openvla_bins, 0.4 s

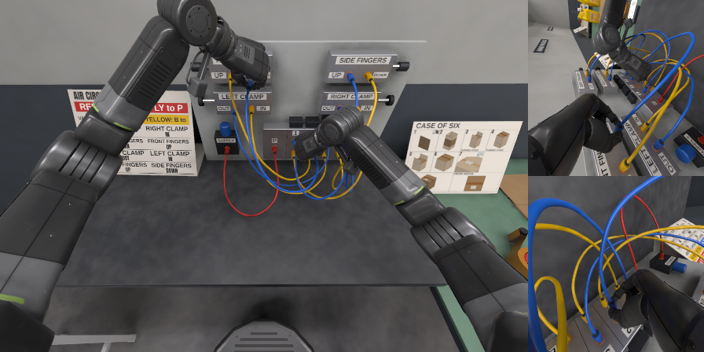R 160 -76 711, 35 -6 94, -87 36 34, 2, tips 12 34 124, 17 57 126, 7 45 62, -10 43 55, -22 42 51. L -36 -226 541, -10 -1 99, -99 -10 -10, 1, tips 12 -35 123, 16 -58 126, 6 -45 63, -10 -43 56, -22 -42 51. Base. Head 0 48. Camera 619, 0 -67 -75

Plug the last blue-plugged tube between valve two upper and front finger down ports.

128 115 139 129 128 126 0 127 121 131 127 134 131 128 128 128 128 128 128 128 128 128 128 116 139 128 128 128 0 127 139 133 125 117 134 128 128 127 128 128 128 128 128 128 128 128 128 128 128
